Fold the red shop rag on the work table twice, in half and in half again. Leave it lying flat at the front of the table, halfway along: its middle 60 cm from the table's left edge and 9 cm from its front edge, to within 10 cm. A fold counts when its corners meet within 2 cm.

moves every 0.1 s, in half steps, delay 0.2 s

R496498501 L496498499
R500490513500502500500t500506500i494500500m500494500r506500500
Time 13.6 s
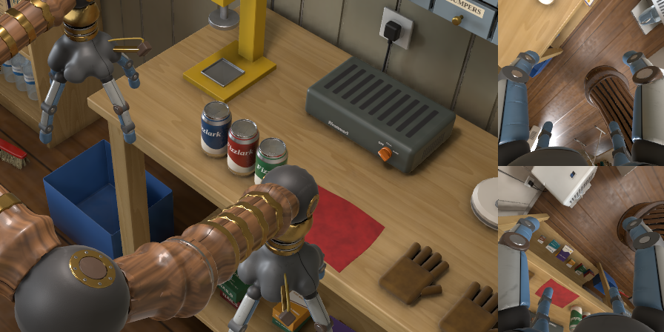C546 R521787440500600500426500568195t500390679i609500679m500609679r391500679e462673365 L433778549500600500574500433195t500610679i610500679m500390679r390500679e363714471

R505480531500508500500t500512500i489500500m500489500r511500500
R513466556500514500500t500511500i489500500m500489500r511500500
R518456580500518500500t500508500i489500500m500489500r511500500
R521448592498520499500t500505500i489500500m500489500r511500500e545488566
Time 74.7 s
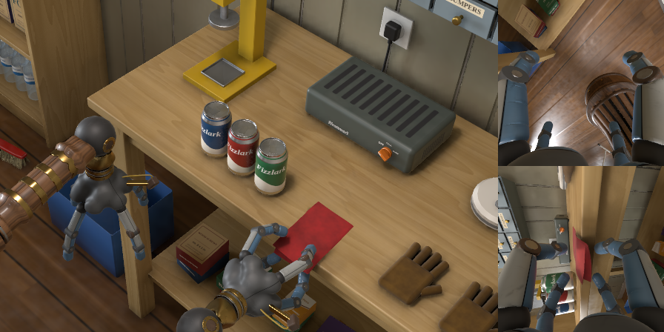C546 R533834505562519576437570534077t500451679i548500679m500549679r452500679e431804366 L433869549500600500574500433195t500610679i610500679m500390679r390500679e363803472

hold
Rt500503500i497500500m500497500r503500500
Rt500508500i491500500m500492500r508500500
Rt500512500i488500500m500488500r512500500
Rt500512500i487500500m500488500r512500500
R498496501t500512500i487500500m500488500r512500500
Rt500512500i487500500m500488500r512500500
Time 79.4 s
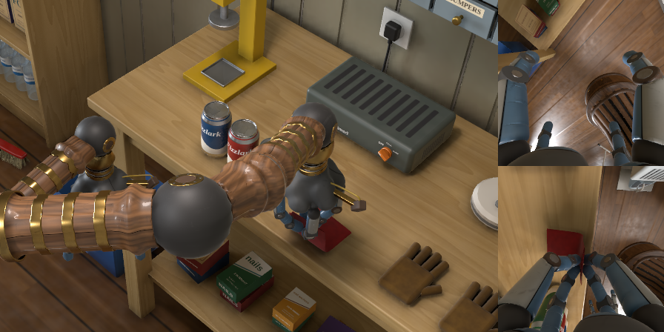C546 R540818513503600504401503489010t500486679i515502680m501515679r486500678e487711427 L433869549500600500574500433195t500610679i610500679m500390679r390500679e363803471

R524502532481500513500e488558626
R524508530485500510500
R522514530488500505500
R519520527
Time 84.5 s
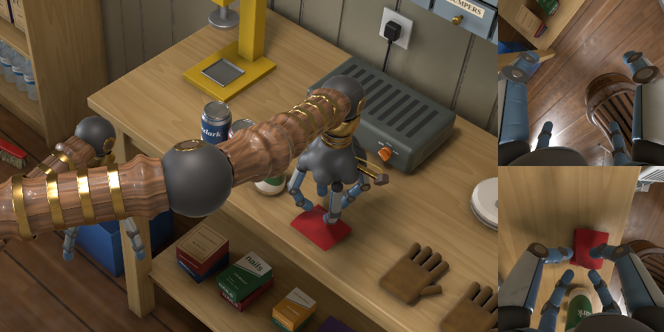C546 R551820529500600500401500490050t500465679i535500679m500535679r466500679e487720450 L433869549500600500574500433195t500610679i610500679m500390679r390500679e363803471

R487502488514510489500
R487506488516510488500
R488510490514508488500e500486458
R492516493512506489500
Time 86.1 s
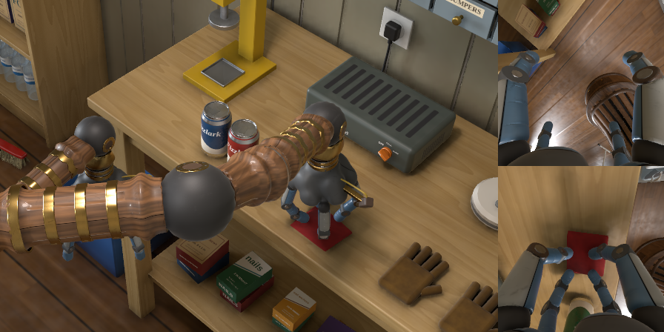C546 R549828526508599508400508499049t500465679i533500678m500534678r466500679e488719439 L433869549500600500574500433195t500610679i610500679m500390679r390500679e363803472

R497506503491500508500
R498506501i504499502
hold
hold
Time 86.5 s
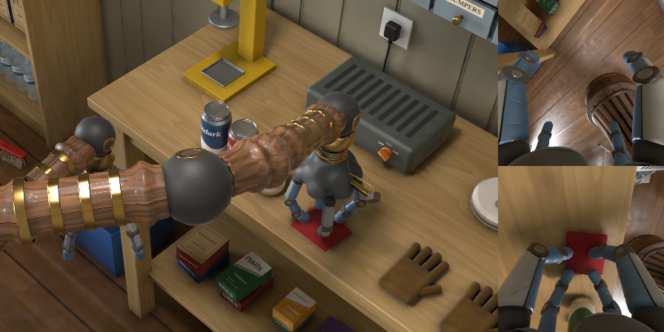C546 R549828527500600500400500499050t500465679i534500678m500534679r466500679e487724449 L433869549500600500574500433195t500610679i610500679m500390679r390500679e363803472

R496502499
R496498499m499501501
R496490499
R496484499
R497478497
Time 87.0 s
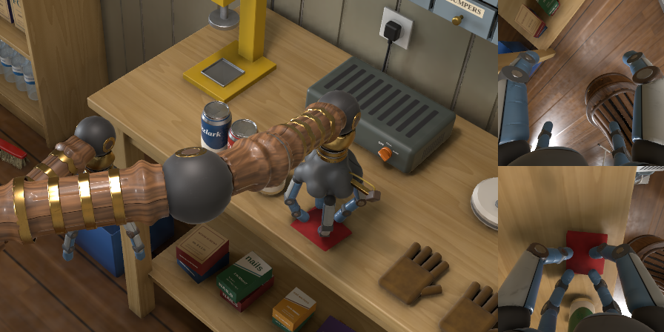C546 R549828527500600500400500499050t500465679i535500679m500535679r466500679e487724450 L433869549500600500574500433195t500610679i610500679m500390679r390500679e363803472

R496474499m500500499
R496472499i499500499m500499499
R494472498i498501499
R496476499
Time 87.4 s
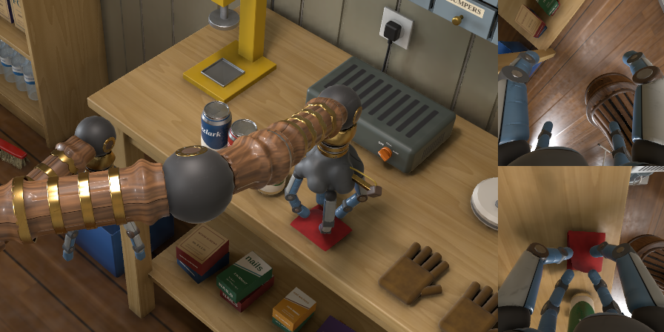C546 R549823527500600500400500499050t500465679i537499680m500535679r466500679e487721448 L433868549500600500574500433195t500610679i610500679m500390679r390500679e363803471

R496480499i498500499e498494512
hold
Ri499500500
hold
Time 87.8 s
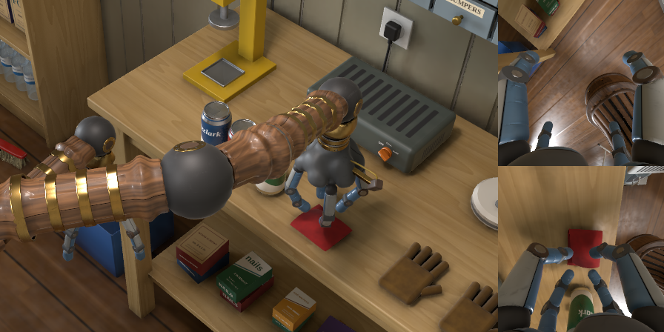C546 R549819527500600500400500499050t500465679i535500679m500535679r466500679e487718448 L433869549500600500574500433195t500610679i610500679m500390679r390500679e363803471

hold
R496488499
R496478499
R495470494
R491464489500498500500
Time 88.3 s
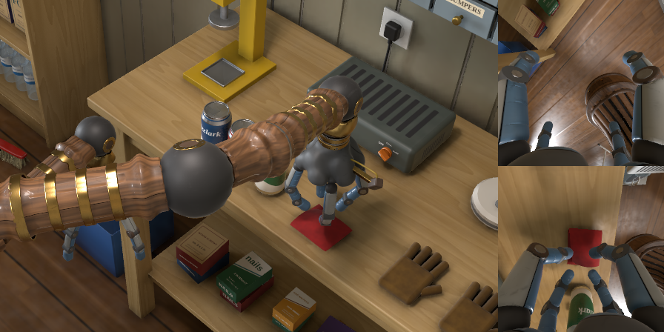C546 R549818527500600500400500499050t500465679i535500679m500535679r466500679e487717447 L433869549500600500574500433195t500610679i610500679m500390679r390500679e363803471

R483462474500496500500
R473464457500494500500e500466458
R467460442
R461456436499498502500
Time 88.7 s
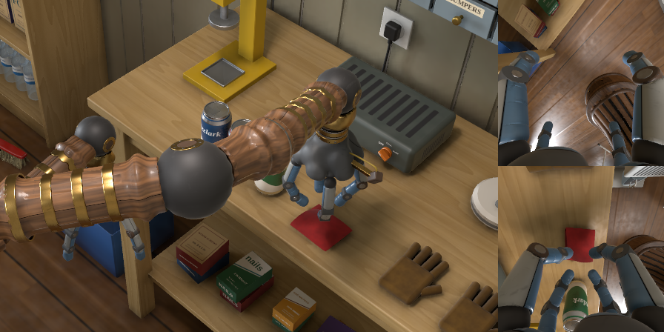C546 R547811522501600500400501497050t500465679i535500679m500535679r466500679e487712442 L433869549500600500574500433195t500610679i610500679m500390679r390500679e363803471

R457454433e489458432
R456454431
R453456427e485478416
R451458427e484492412
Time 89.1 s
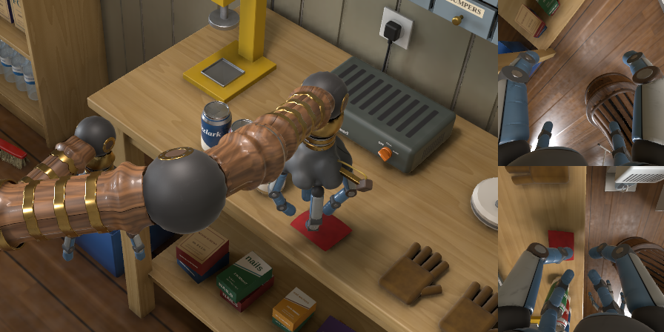C546 R539802508501600500400501495050t500465679i535500679m500535679r466500679e484700426 L433868549499600500574500433195t500610679i610500679m500390679r390500679e363803471

R451462425e483504409
R451466427e483514411
R458474439e485522425
R469482457e490518451
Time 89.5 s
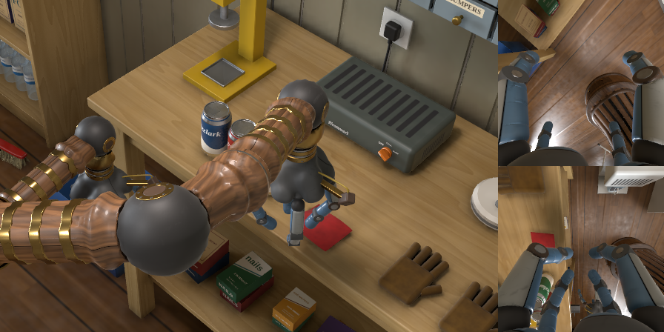C546 R529793492501600500400501496050t500465679i535500679m500535679r466500679e480695406 L433869549500600500574500433195t500610679i610500679m500390679r390500679e363803472

R483492478
R493496494
hold
hold
